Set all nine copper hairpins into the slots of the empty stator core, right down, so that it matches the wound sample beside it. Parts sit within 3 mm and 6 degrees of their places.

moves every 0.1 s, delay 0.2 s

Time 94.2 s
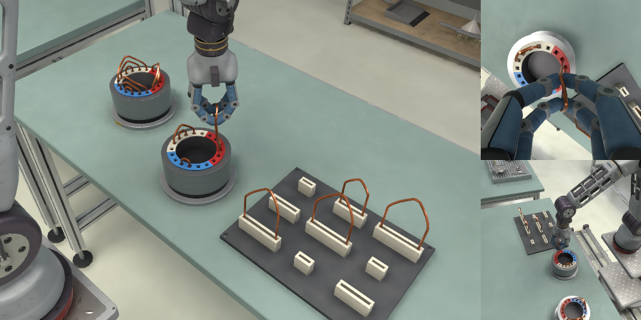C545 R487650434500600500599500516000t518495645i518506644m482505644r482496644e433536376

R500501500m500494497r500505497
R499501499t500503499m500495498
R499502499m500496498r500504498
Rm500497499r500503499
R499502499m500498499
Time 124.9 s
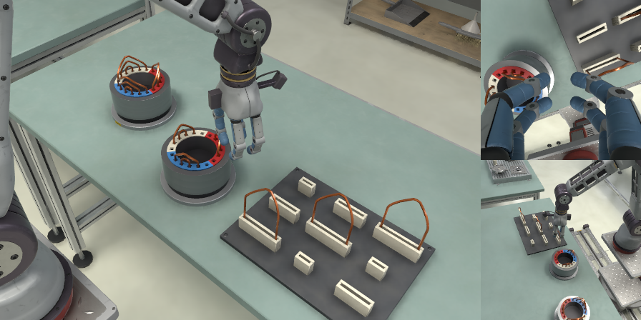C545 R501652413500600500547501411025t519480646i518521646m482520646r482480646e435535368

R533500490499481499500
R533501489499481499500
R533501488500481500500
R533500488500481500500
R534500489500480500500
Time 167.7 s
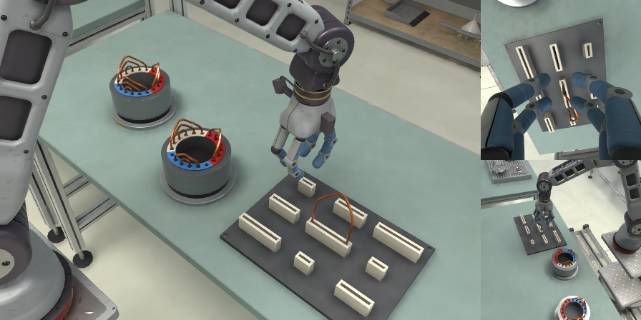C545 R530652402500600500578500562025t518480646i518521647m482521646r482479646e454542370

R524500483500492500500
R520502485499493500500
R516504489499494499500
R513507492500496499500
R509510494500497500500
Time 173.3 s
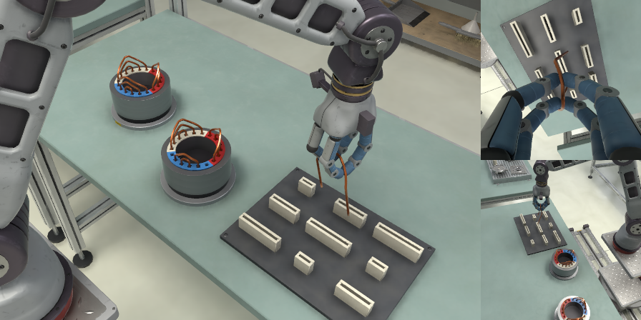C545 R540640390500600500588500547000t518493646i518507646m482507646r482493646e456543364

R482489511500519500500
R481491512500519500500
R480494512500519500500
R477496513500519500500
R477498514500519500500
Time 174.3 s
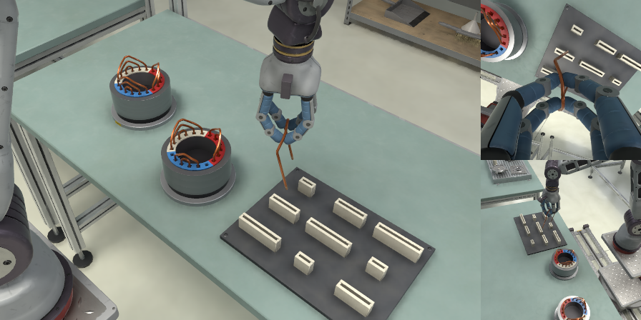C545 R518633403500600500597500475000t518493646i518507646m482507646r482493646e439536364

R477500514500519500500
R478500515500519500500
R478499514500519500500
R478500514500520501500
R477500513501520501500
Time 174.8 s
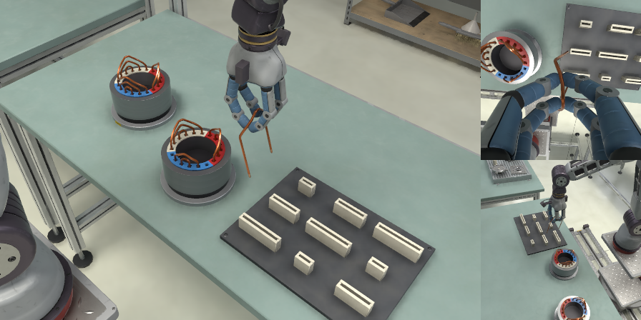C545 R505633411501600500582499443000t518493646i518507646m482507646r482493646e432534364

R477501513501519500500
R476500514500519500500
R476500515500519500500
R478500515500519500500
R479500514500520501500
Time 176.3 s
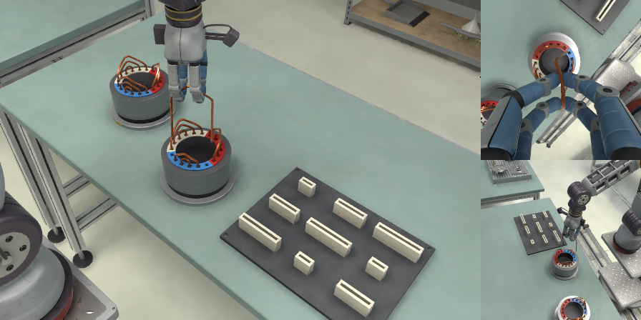C545 R476633428500600500487500401000t518493646i518507646m482507646r482493646e420532363

R499510501500511500500
R499511499500508500500
R500512499500505500500
R500512500500503500500
R500512501
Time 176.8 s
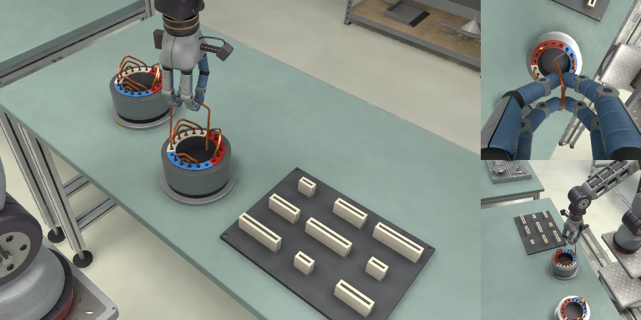C545 R475638428500600500466500406000t518493646i518507646m482507646r482493646e421532364

R499511501
R500510500
R500509500
R500506500
R500504501
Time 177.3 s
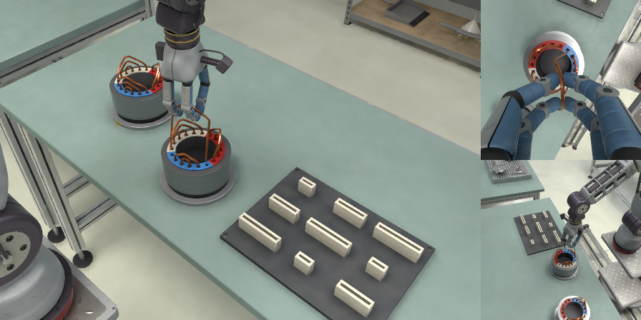C545 R475644428500600500464500407000t518493646i518507646m482507646r482493646e423533366

hold
hold
hold
hold
hold
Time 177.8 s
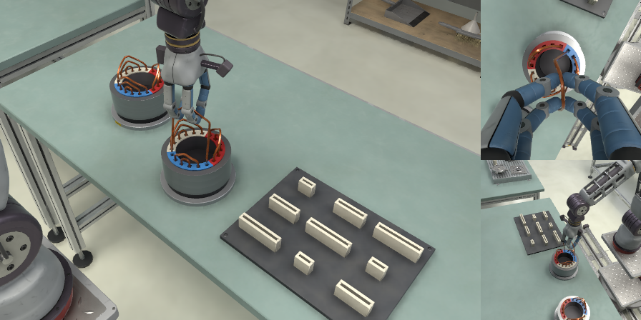C545 R475646429500600500464500407000t518493646i518507646m482507646r482493646e423533367

hold
R500500499
hold
R500501499
R500502500
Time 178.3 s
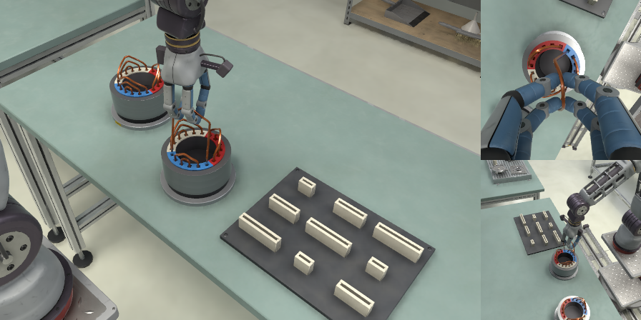C545 R475646428500600500464500407000t518493646i518507646m482507646r482493646e423533367

R501502500
R501502500
hold
R500501499
hold
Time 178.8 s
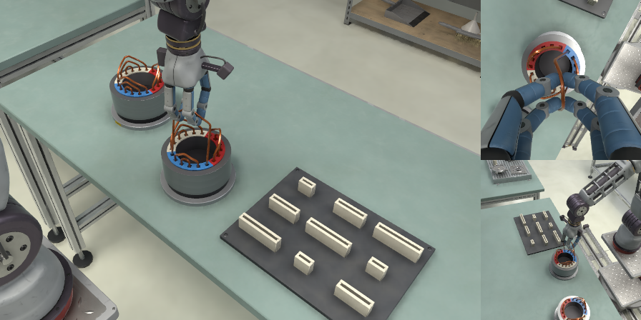C545 R475646428500600500464500407000t518493646i518507646m482507646r482493646e424533368

hold
hold
hold
R500500501
hold
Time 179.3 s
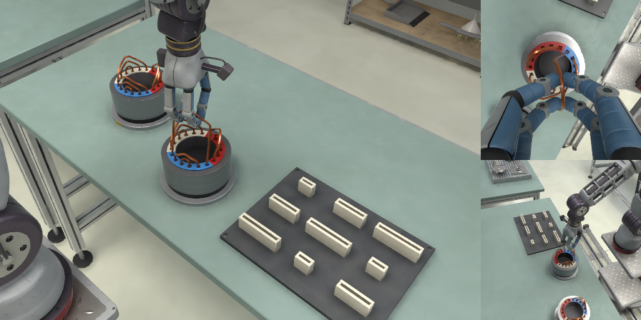C545 R475647428500600500464500407000t518493646i518507646m482507646r482493646e424533368

R499501501
R499501501
R500502501
hold
R500502499
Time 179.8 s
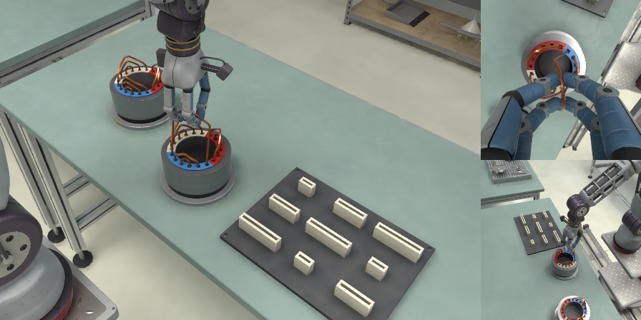C545 R475647428500600500464500407000t518493646i518507646m482507646r482493646e424533368

R500503499
R500503499
R500502500
R500501499
R500501499
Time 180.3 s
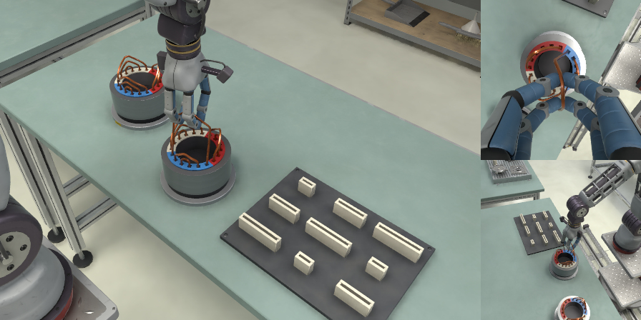C545 R475648428500600500464500407000t518493646i518507646m482507646r482493646e424533368

R499500498
R499500497
R498500495
R498500495
R498500495
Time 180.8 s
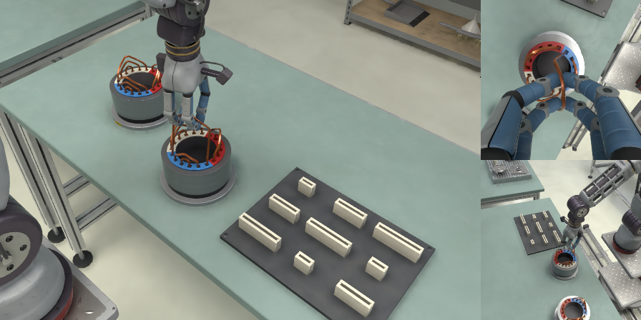C545 R475649427500600500464500407000t518493646i518507646m482507646r482493646e424533368

R498501495
R497501495
R497501495
R497501495
R498501495
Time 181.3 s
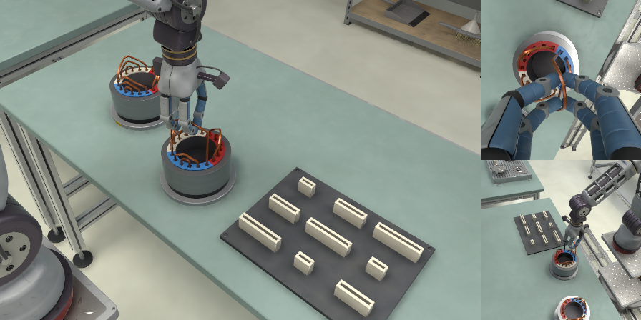C545 R474649424500600500464500407000t518493646i518507646m482507646r482493646e423533366

R498501496
R498502496
R499502497
R500502498
R500502500
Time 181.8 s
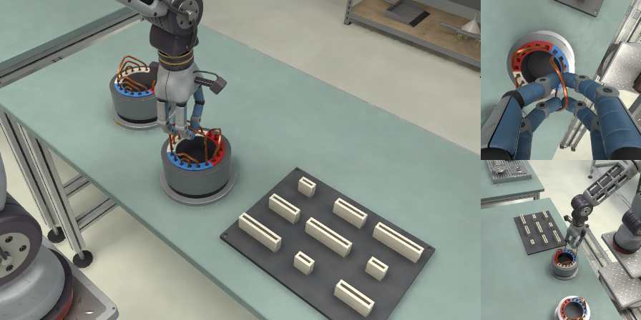C545 R472650422500600500464500407000t518493646i518507646m482507646r482493646e422532365

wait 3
R500500500
R500501499
R500502500
R500504500
R500505500
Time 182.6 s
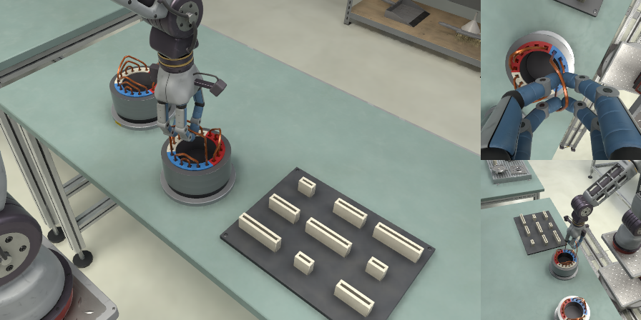C545 R472651422500600500464500407000t518493646i518507646m482507646r482493646e422532365

R500506500
R500507500
R500508500
R500509501
R500509501
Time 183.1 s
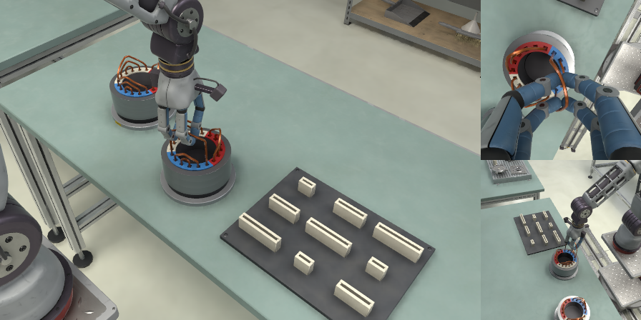C545 R472654422500600500464500407000t518493646i518507646m482507646r482493646e423533366

R500509500
R500509500
R500509500
R499508500
R500507500
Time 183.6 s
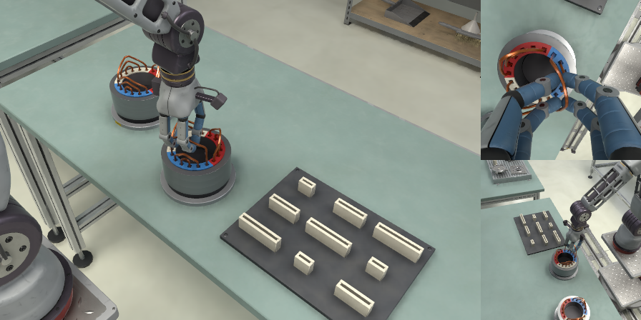C545 R473659422500600500464500407000t518493646i518507646m482507646r482493646e426533369

R500507500
R500506500
R500504500
R500503500
R500502499
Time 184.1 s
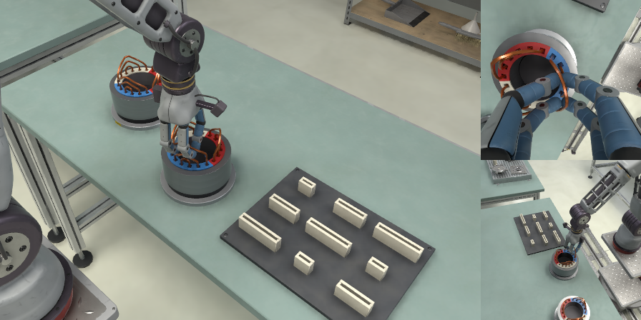C545 R472663422500600500464500407000t518493646i518507646m482507646r482493646e427534371

hold
hold
hold
Rt500495501i500505501m500505501r500495501
Rt500491501i500508501m500508501r500491501
Rt500489500i500511500m500512500r500489500
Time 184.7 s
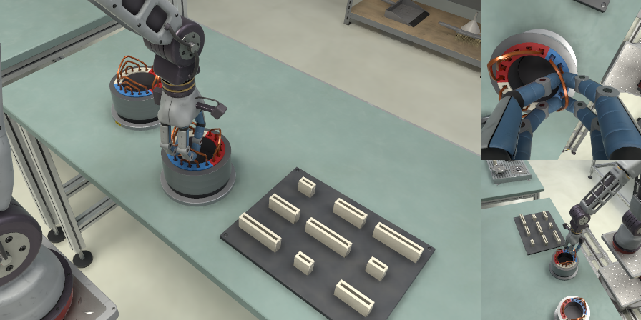C545 R472664422500600500464500407000t518493646i518507646m482507646r482493646e428534372

Rt500491500i500510500m500511500r500490500
Rm500507500
hold
hold
hold
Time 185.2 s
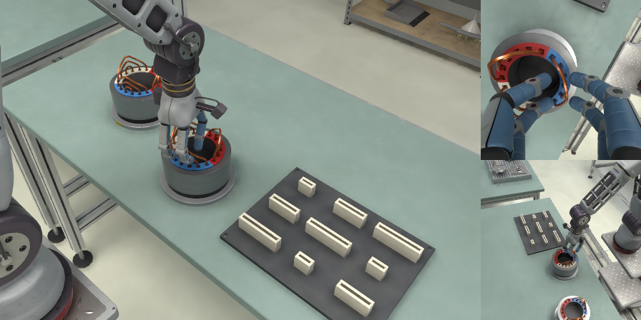C545 R472664422500600500464500407022t518481647i518519647m482519647r482482646e428534372

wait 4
R500499500t500497500i500503500m500503500r500497500
R500498500t500493500i500507500m500507500r500493500
R499496500t500490500i500509500m500509500r500490500
R499494500t500489500i500511500m500511500r500489500
R500492500t500489500i500511500m500511500r500489500
R501490500t500489500i500512500m500512500r500489500
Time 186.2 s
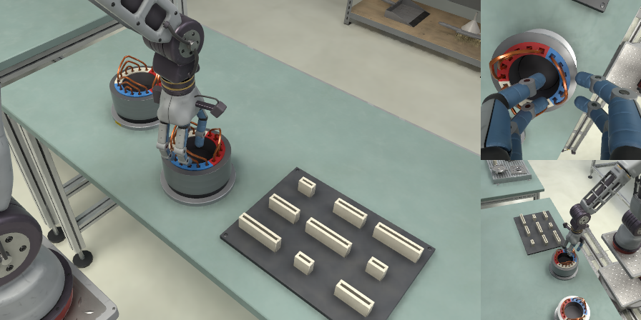C545 R472663422500600500464500407037t518473647i518526647m482526647r482473646e427534371

R501487500t500489500i500512500m500512500r500488500
R501485500t500489500i500512500m500512500r500488500
R501484500t500489500i500512500m500512500r500488500
R501483500t500489500i500512500m500512500r500488500
R502482499t500489500i500511500m500511500r500488500
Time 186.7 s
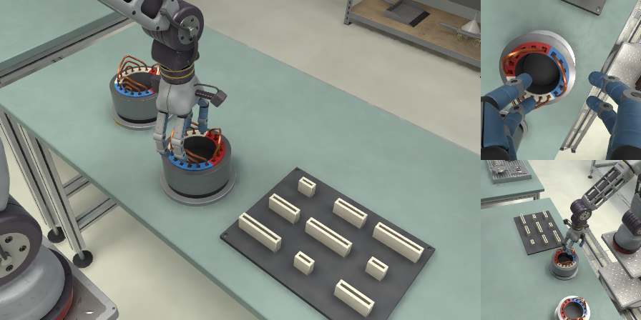C545 R473656422500600500464500407076t518454647i518545647m482545647r482455647e424533368

R504482500t500489500i500511500m500511500r500489500
R506482500t500489500i500511500m500511500r500489500
R507482499t500490500i500512499m500511499r500489500
R508482499t500490499i500511499m500511499r500489499
R510483499t500494500i500509499m500509499r500491499
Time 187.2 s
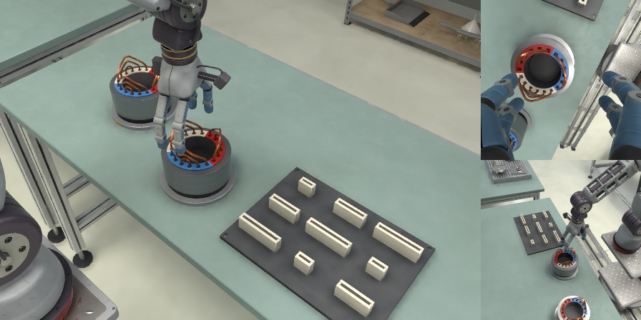C545 R475646421500600500464500407111t518436647i518563647m482563647r482437647e421532363

R511482498t500495500i500505500r500495500
R512482498m500502500
R512482498
R512483498
R512483498
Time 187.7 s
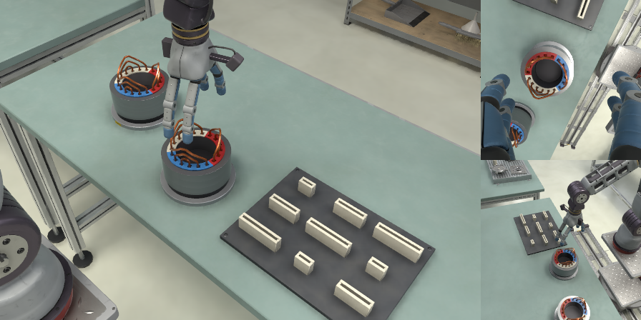C545 R480636421500600500464500407126t518426647i518574647m482574646r482426646e420532361

R513484498
R513487498
R513490498
R512492498
R512493498
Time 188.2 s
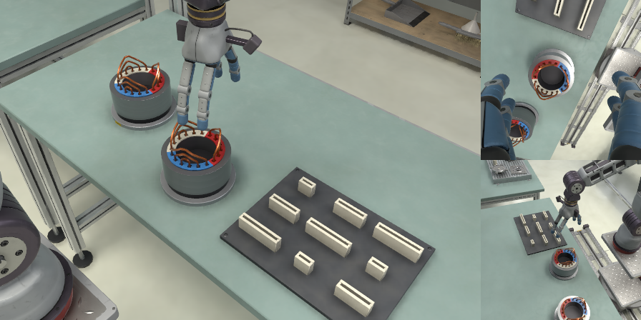C545 R487628420500600500464500407126t518426647i518574647m482574646r482426647e421532361

R512495498
R513497498
R512499497
R511500497
R509500499
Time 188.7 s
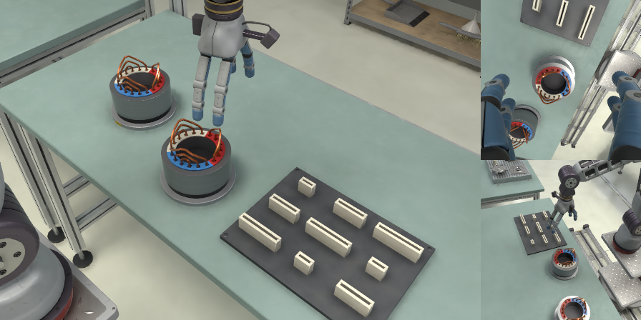C545 R494625418500600500464500407126t518426647i518574647m482574646r482426647e424532362

R508500500
R506500499
R504500499
R503499499
hold
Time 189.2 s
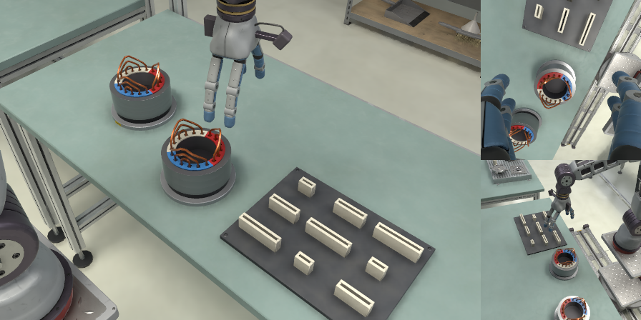C545 R498625418500600500464500407126t518426647i518574647m482574646r482426647e427533364

R501500500
hold
hold
hold
hold
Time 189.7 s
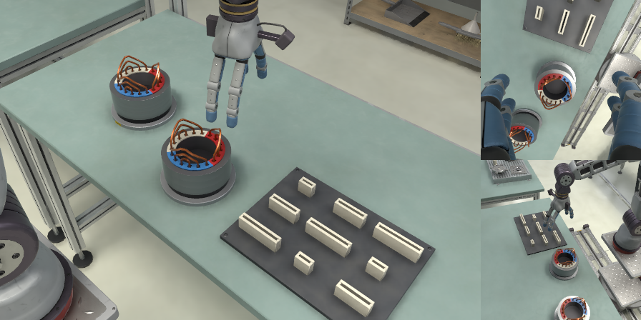C545 R499625418500600500464500407126t518426647i518574647m482574646r482426647e427533364

hold
hold
hold
hold
hold
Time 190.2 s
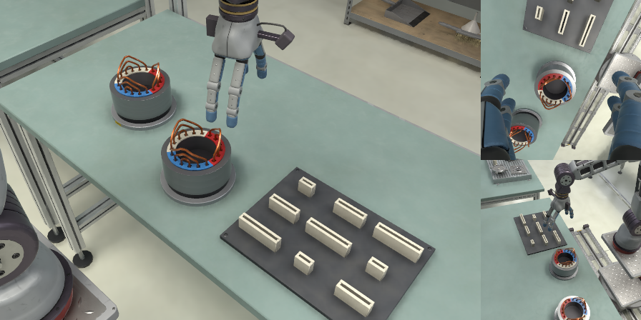C545 R499625418500600500464500407126t518426647i518574647m482574646r482426647e427533364

done
